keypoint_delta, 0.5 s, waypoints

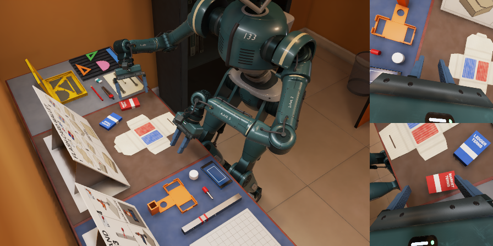R -239 971 1169, 18 86 -47, -93 -1 -37, 110. L -36 946 826, -42 85 -31, -60 -1 80, 36. Base. Camera 1032, 0 71 71, 100 1 0

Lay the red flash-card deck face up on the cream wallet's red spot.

R474500510499500496497500502 L500500499 B500500500
